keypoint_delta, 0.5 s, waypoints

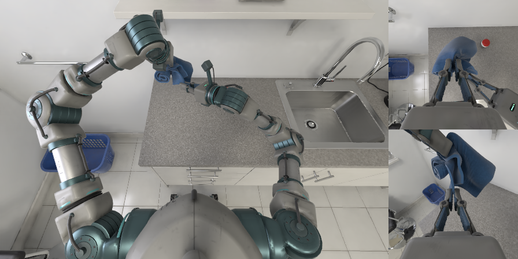R -38 440 446, -73 31 61, 67 16 72, 2. L -93 366 486, 6 77 64, 100 -1 -8, 7. Base. Head 0 60. Camera 1675, 0 87 50, 100 0 0

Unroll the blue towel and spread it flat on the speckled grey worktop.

R545446519502528482492521479 L479529496548488500493489519 B500500500 E500500
